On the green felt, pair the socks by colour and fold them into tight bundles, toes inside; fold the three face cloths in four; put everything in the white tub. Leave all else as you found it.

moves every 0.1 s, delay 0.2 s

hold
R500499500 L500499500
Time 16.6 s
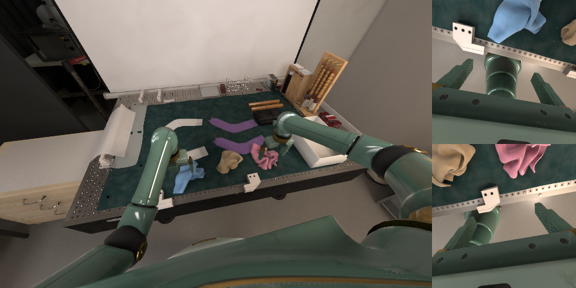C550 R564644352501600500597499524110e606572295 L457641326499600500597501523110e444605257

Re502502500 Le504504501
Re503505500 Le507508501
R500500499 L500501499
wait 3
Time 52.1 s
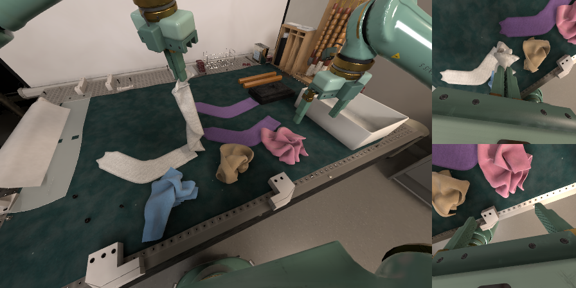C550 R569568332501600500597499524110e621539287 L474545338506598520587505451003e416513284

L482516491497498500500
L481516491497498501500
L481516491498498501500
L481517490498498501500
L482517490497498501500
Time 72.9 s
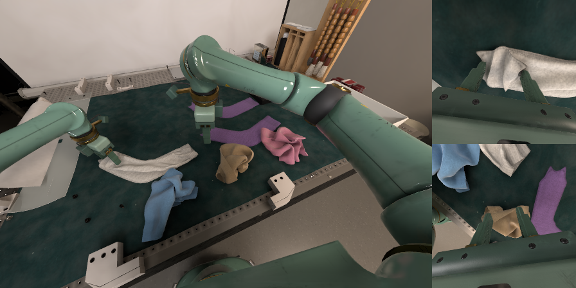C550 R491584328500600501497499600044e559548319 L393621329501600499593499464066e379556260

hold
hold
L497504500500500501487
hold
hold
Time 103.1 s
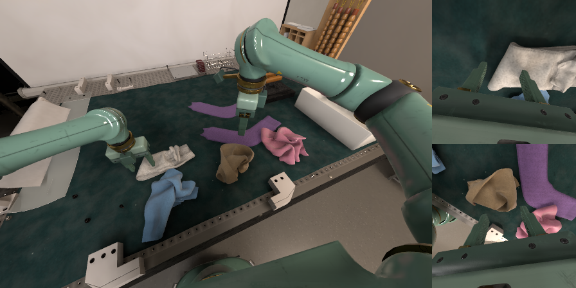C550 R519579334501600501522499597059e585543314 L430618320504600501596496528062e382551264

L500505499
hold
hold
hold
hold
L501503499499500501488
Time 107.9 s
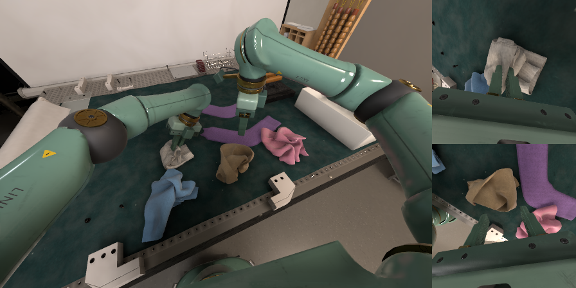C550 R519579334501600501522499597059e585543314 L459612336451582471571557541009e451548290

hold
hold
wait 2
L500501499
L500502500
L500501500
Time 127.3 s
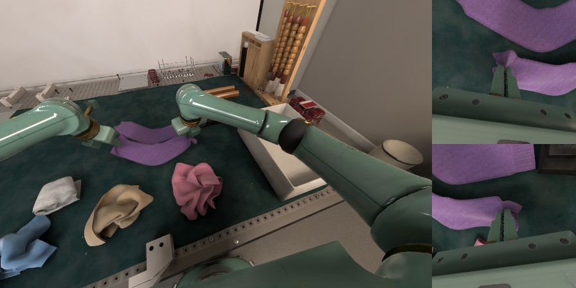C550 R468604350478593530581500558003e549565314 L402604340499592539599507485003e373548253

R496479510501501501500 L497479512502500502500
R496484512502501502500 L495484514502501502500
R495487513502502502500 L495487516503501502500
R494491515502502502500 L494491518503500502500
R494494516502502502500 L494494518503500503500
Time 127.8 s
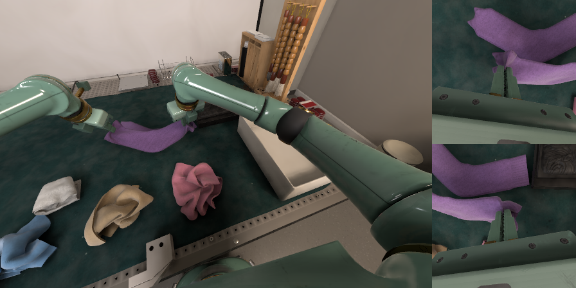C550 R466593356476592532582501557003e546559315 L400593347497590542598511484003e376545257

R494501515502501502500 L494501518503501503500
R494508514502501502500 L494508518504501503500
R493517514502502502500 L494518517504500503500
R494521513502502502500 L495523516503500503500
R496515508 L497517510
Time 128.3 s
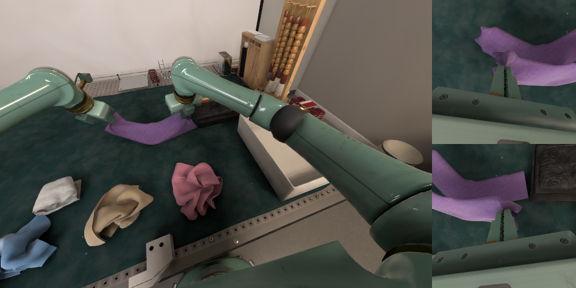C550 R463593364475590536584502555003e541559314 L397594357494588547597516484003e380547262

hold
hold
hold
hold
hold
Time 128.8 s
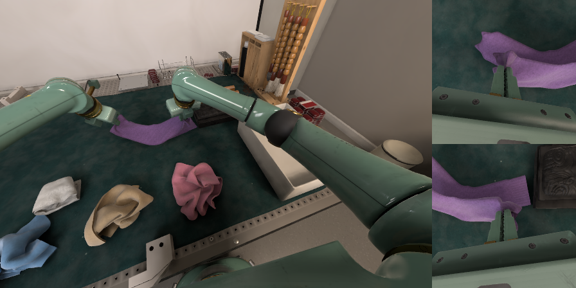C550 R461598367474589537584503554003e540561314 L396599361492587549597518484003e382550264

hold
hold
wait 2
R498507505 L499506505501501501500
R497514509501501501500 L497512511502501502500
R496518511501501502500 L496516514502500502500
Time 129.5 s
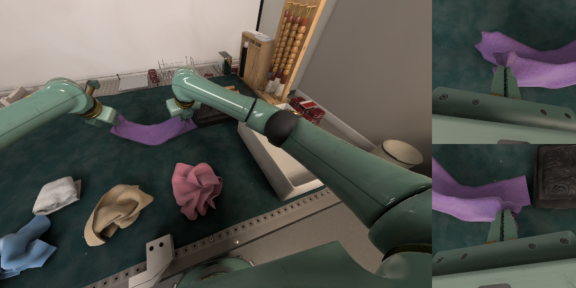C550 R461599368474589537584503553003e539561314 L395600361492587549597519484003e382550265

R496517512502501502500 L495515515502500502500
R496516512502501502500 L495516515503500503500
R495517511502501502500 L494517515503500503500
R495518512502502502500 L494518515503501503500
R495518513 L494517515502501503500
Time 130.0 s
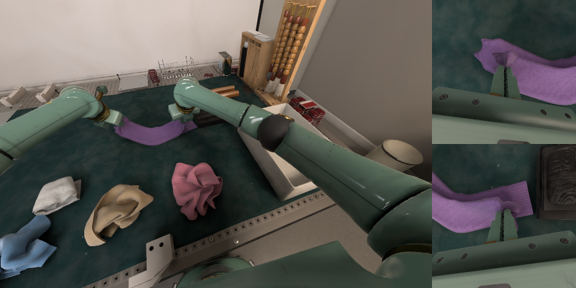C550 R459609374472587540585504552003e534563311 L393609369489585552596523484003e388555270

R495518513502501502500 L495518516502500504500
R495517512502501502500 L496517516503500504500
R498511508 L498511510
hold
R500499500
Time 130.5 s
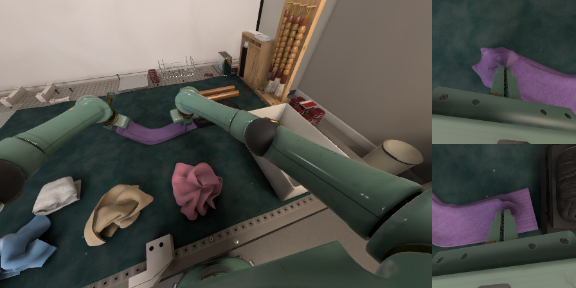C550 R457618380471586542586505550003e527563308 L390618376485582555595528484003e396558275

hold
L500500500
hold
hold
hold
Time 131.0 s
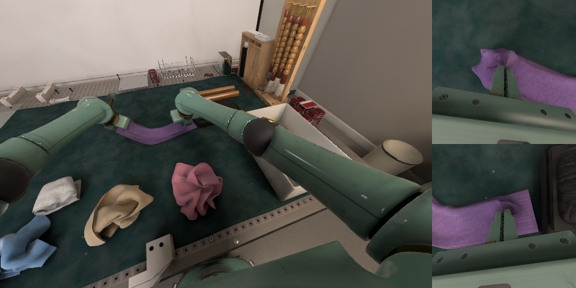C550 R456618381470586542586505550003e525563308 L390618377485582555595528484003e398559276

hold
hold
R501499499 L501498499
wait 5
R500500500501501500500 L500500500500499498515
R500502499501501499506 L499500500501499497511
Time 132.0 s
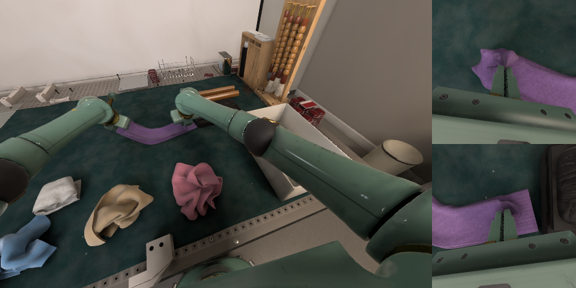C550 R457618380470586542586505550003e526563308 L390618377485582555595528484003e397559275

R501503499501500498500 L499500500501498497500
R502502500501500498509 L499499500501498496508
R503501501501501499500 L500499500501499495500
R504501502501501499513 L500498500501499495508
R506501503 L500497500502499495500
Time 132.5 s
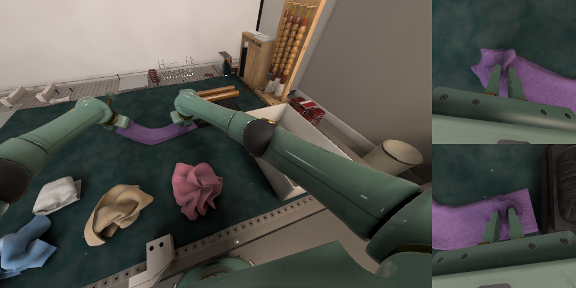C550 R457619381473585544587502549018e525563308 L390618377488582556596523487022e397559275

R507500503501500499508 L499496500502499495510
R507500503 L499496500502499495500
R505498502500500499500 L499496500501499494513
R504489498499500498500 L499495500501499493500
R503478494499500498500 L500495500501499492509
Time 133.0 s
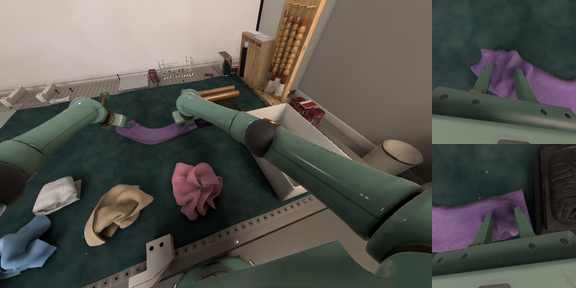C550 R460619382474585545587501549038e527564308 L390617377495581558598514489052e396560274

R504468489498501498500 L500494499501499492500
R505463485496500498503e516490509 L500495499501499493500
R507464483496500498500e516489509
R510470483496499498500 L500499500500500499500
R514474483495499498500
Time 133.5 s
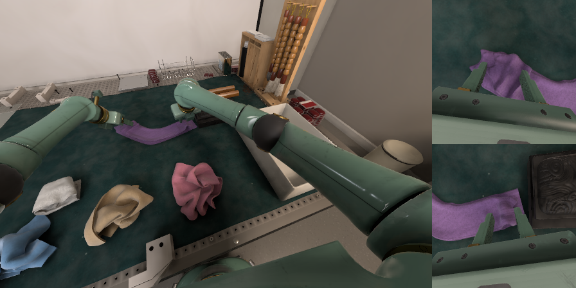C550 R462605377477588542587499549041e535560312 L389614377504580559600502491062e395559274

R518475484495498498503
R522475483495497497500 L500500499
R525477482495496496500
R529479481495496496500 L500500499
R532481480494496496504 L500500499
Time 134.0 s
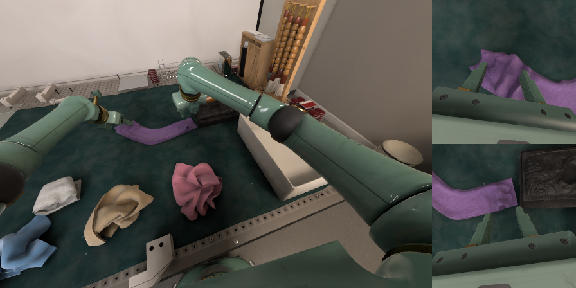C550 R471592369479591535586499552044e546558316 L389615377504580559600501491062e396560274

R536482479494495496500 L500501499
R539483478494494496500 L499501499
R544485476494494495500 L499501500
R544488476493494495500 L500502500
R530493484
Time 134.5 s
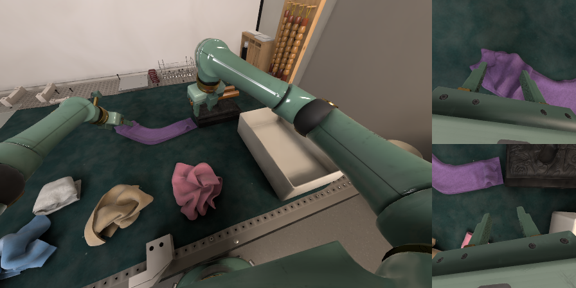C550 R489583358483595526581499559048e564554317 L389615377504580559600501491062e396560274

R512497493497499499505 L500500499
hold
R499500499499500499497
R500499499
hold
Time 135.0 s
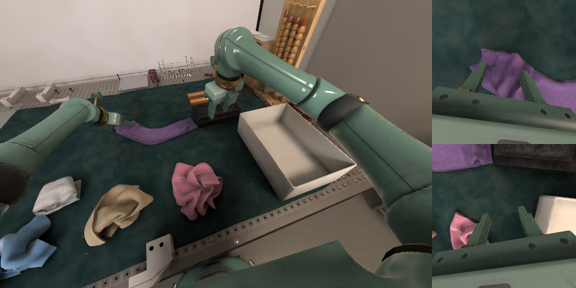C550 R499581353485597520578499562053e570552317 L389616377504580559600501491062e396560274

hold
hold
L500502499
L500505499500500499500
L501507499
L501507500
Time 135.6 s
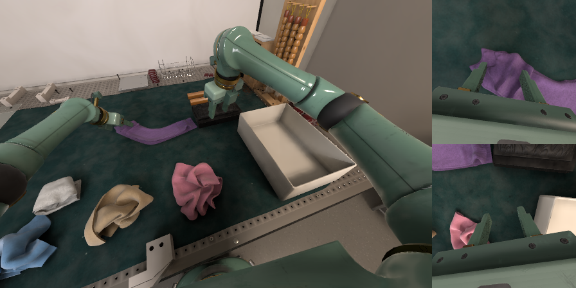C550 R499581353486597520578499562050e570552317 L389616377504580559600501491062e396560274

L501506500500501499500
L501505500
L500504499
L500503499
hold
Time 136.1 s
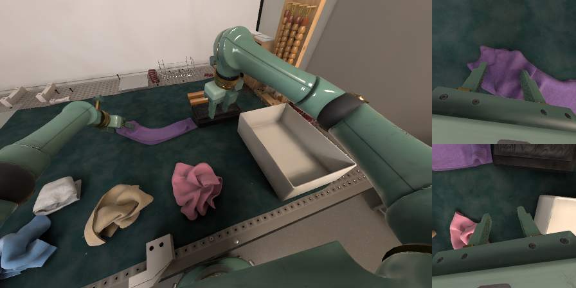C550 R499581353486597520578499562050e570552317 L389620377506580559599500490062e399562275

hold
R500500500 L501503499499500500490
L502503499499500500490
L503503499499500500490
L503502499500500500490
L503503498500500500490
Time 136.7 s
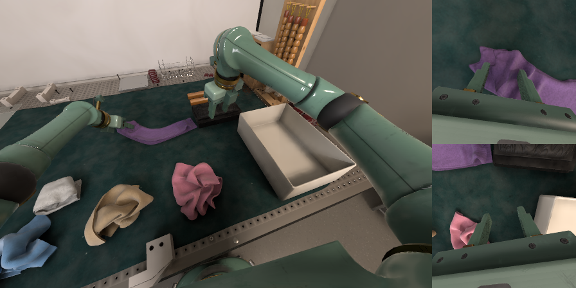C550 R499581353486597520578499562050e570552317 L389620377506580559599500490052e398562275

L503503498500500500490
L502503499499500500490
L502503499499500500490
L501503499499500500490
L501502499500500500490
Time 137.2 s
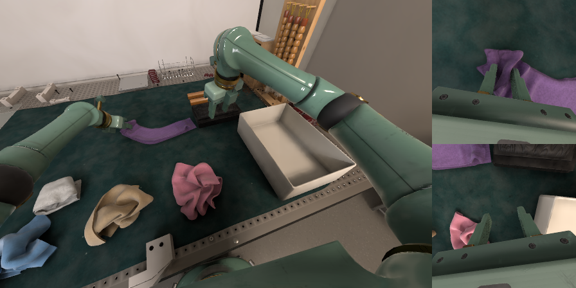C550 R499581353486597520578499562050e570552317 L391620377506580559599500490024e398562275

L501502499500500500491
hold
hold
L500503499499500501497
Le500497501
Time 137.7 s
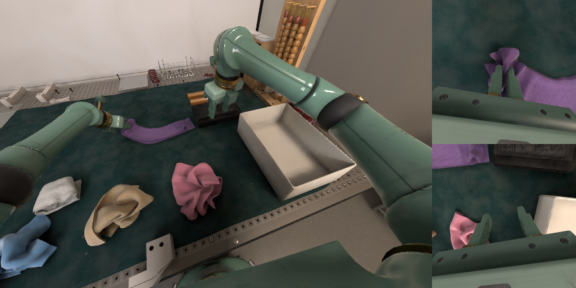C550 R499581353486597520578499562050e570552317 L391620377507580560600499490009e397562274

hold
hold
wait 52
L501502499
hold
hold
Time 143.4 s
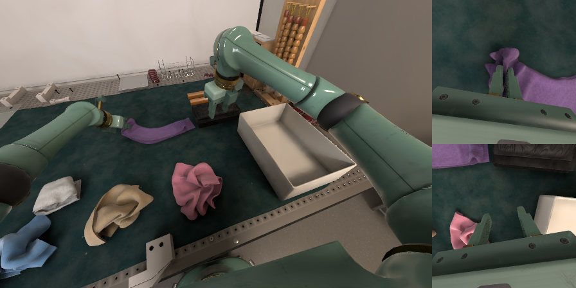C550 R499581353486597520578499562050e570552317 L391620377506580559600500490007e397561275

hold
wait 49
R501499496500499500500 L503491499499499501500
R501498491499499500504 L506481499499498502500
R502497488499499499500 L507475500500498503500
R503497486 L509476499500498502500
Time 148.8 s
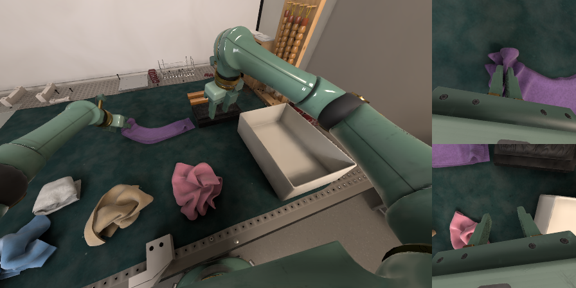C550 R499580352486597519578499563054e571552317 L393616377504581559600501492006e395559273

R504498486499499498500 L510478500499498501500
R503498484498499498500 L512479500499498500500
R503498483498499498500 L513480500
R503498482498498498503 L514482499499498499500
R504497481498498498500 L516483499499498499500
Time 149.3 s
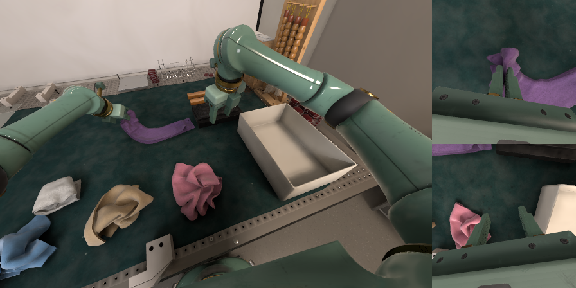C550 R500579344488598517576498564054e574549317 L398605377500581558600503495006e392554273

R504497480498498498500 L518484500499498498500
R504498477497498498497 L518486500499498498500
R504498476497498498500 L520486500499497498500
R505497473497498498500e505494500 L524487499498497498500e505490506
R506496470497498497500e504492500 L528488499498496497500e507490507
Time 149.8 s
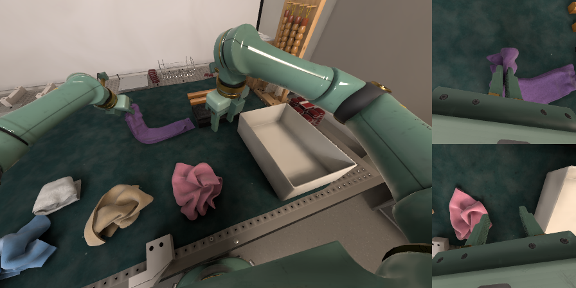C550 R503578333491599513574498567054e577545317 L407597377500582557600500500006e394551275

R506497469496498497500 L530490500498496497500
R506497468496497497504 L532492500498496497500
R506497469496497497500 L533498500497495497500
R505497470496498497500 L534502500497495497500
R504497473497498497500 L532506500498495497500
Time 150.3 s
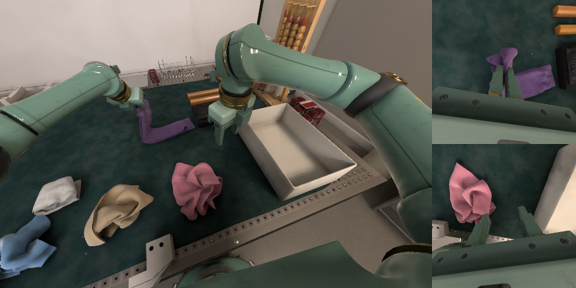C550 R506577318496600507571498571054e579540316 L423593377500585553600495507006e399547279

R504497476497498498505 L529508500498496497500
R503498480e499497500 L525509499498496498500
R502498484498499499500e498497500 L522510499498497499500
R502498488498499498500e497497501 L520512499499497500500
R501497489 L517513499499497500500
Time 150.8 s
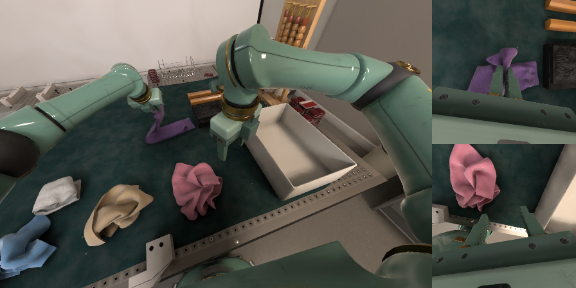C550 R507576306499600503569499572059e579536316 L437597378500587550598492515006e408549284

R501498491499499499500 L516515499498497501500
R501498492 L515515500498497501500
R502499493499499500500 L514519499499497501500
R501499494 L513523499500497501500
R500499496 L514528500
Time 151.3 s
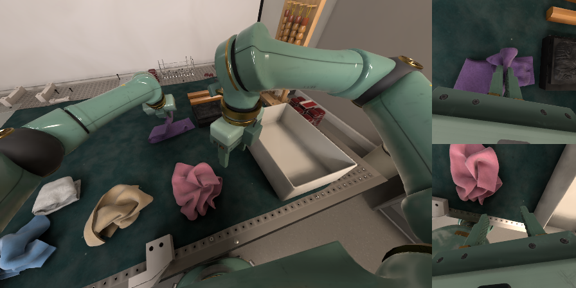C550 R508575302500600501568499573059e578534317 L445606378496588547598493521006e415552286

R500499497 L514529500501498501500
L509519500
L503506499500499501500
R500500499 Le502496501
R500500499
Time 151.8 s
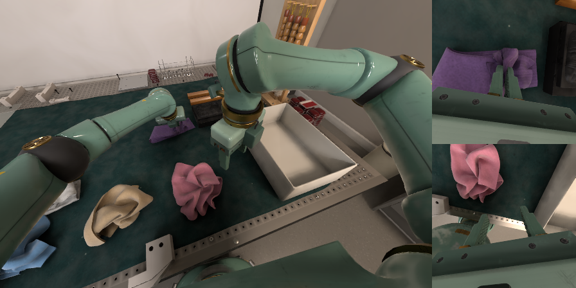C550 R508575300500600501568499574059e578534316 L451616378493588548597495524006e422557287

hold
hold
L500500500
L501500500500500500505
L502499500
L502498500500500500510
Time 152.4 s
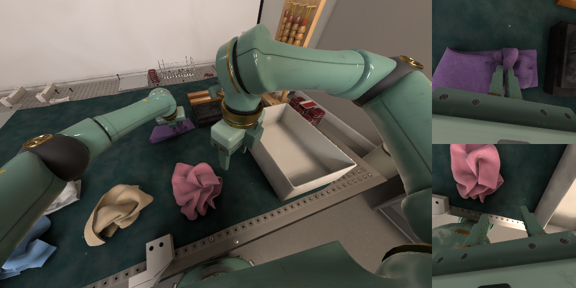C550 R508575301500600501568499574059e578534317 L450617378493588547597495524008e423556287

L503498501
L503497501500500500507
L502497500
L501495500500500500504
L501491499
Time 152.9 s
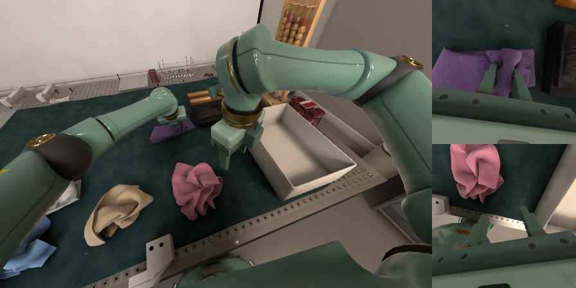C550 R508575301500600501568499574059e578534316 L452616378493588547597495524029e424556288

L502487499500500500503
L501483498499500500500
L500480497498500500505
L497480495498500500500
R500499499500500499500 L493482493498500501505
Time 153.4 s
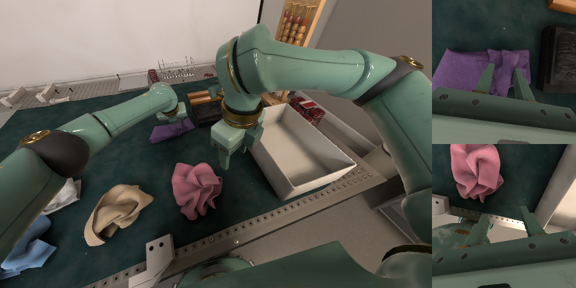C550 R508575301500600501568499574059e578534317 L452610378493588547597495524041e422553288

L486483489497500503500
L482485487496501503505
L479488486496501502500
L478493485496501501504
L476500485496502501500e477496492
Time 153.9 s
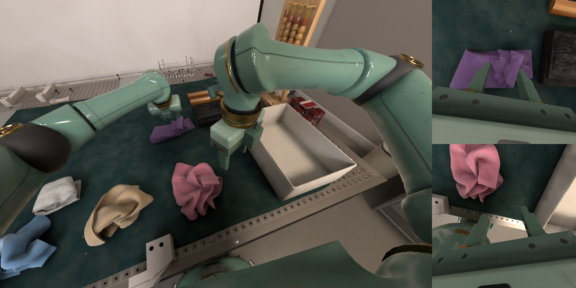C550 R508575300501600501568499574059e578533317 L446601373490590542597500523051e414549286

L475506485496502500503
L473512484496502499500
L474514485496502499500
L483510490
hold
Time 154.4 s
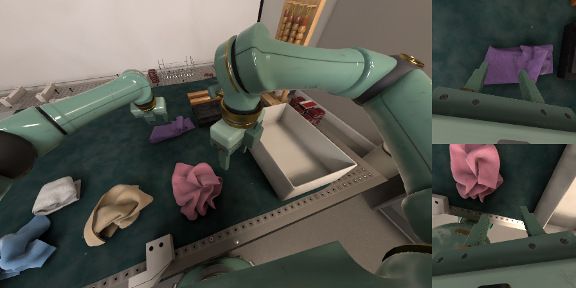C550 R508575300501600501568499574059e578533317 L433603365491593537598501520058e402549281

R501500500 L500499499499500500500
hold
L500499500
hold
L500501500
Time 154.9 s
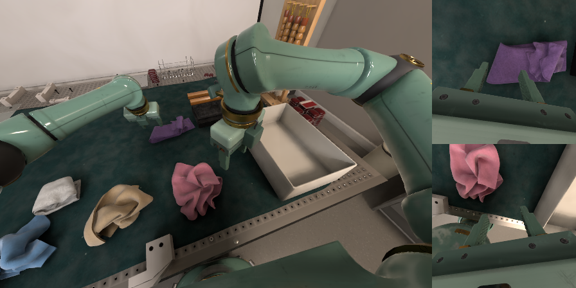C550 R508575300501600501568499574059e578533317 L430605363492593535598501519058e401550280

L498507502500501499500
L496513503499501497500
L496516503499501497500
L497515502499501497500
L498512501500501498500
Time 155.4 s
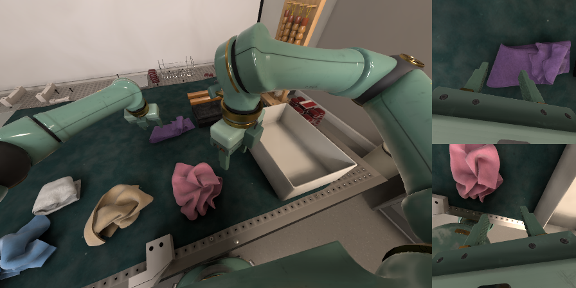C550 R508575300501600501568499574059e578533317 L429610365495594533598499518058e402552280

L498511500500501498500
L499509500
L500509499
L501509499
L500508500
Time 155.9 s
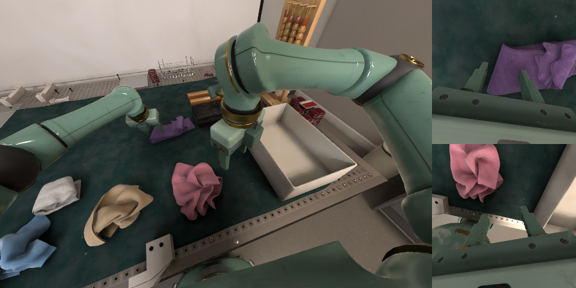C550 R508575300501600501568499574059e578533317 L429615365498594533599496517058e403555280

L500507500500500499500
L500506500
L500504500
hold
hold
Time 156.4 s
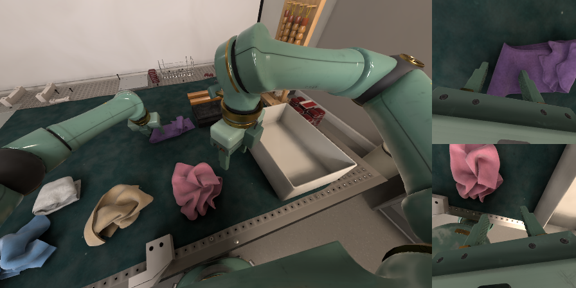C550 R508575301501600501568499574059e578533317 L429619365499594533598495517057e404558280

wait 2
L501501500500500501477
L502501500500500502460
L502501500500500503472
L500502499499500503491
L500502499499500502492
L500501500499499502495
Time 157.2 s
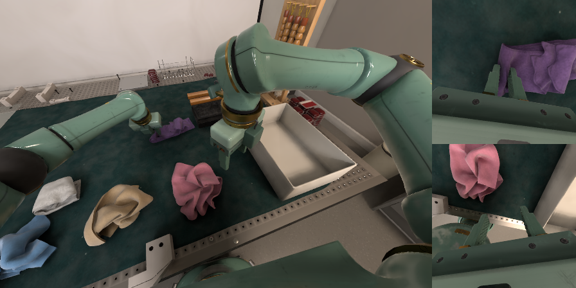C550 R508575301501600501568499574059e578533317 L430619366497594533599497516011e405557280

L500501500500499502495
hold
L500501499
hold
hold
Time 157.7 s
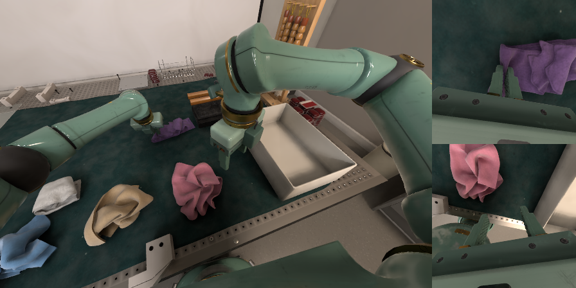C550 R508575301501600501568499574059e578533317 L430619366495594533599499517007e405557281

hold
L502490501500499502500
L504479502501497504500
L507474503501496504500
L508477503501495504500
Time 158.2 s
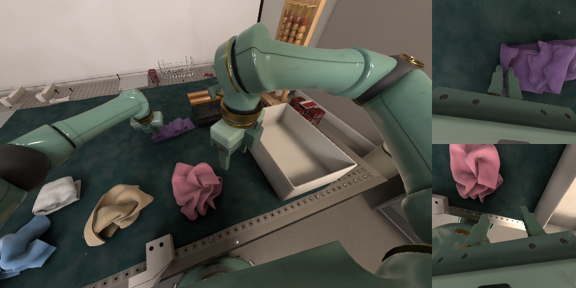C550 R508575300501600501568499574059e578533316 L431615366492594533598502519007e406555281

L509479504502495505500
L510481505502495505500
L513483506502495504500
L514485507502495504500
L516488508502495505500
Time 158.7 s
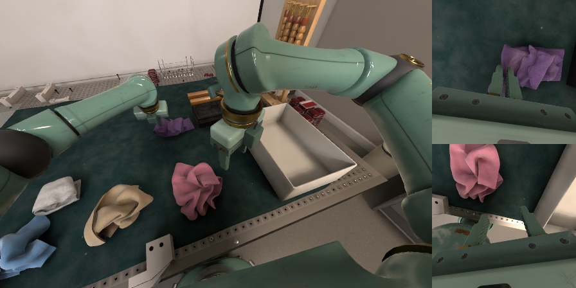C550 R508575300501600501568499574059e578533317 L436605368482592535596508528007e411549285

L518492509502495505500e528491509
L520497511503494505500
L522501512504494506500
L524505512504494506500
L524506512503494505500
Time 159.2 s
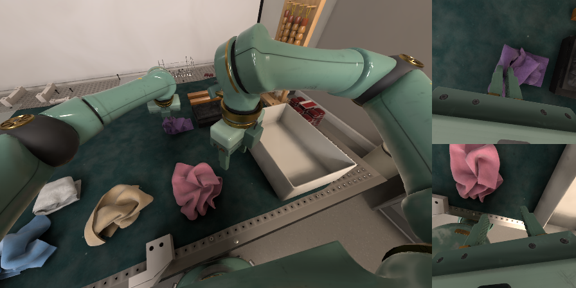C550 R508575301501600501568499574059e578534317 L445602374470588536591515538007e427547290

L521508510503495504500
L518510508503496504500
L511507504
hold
hold
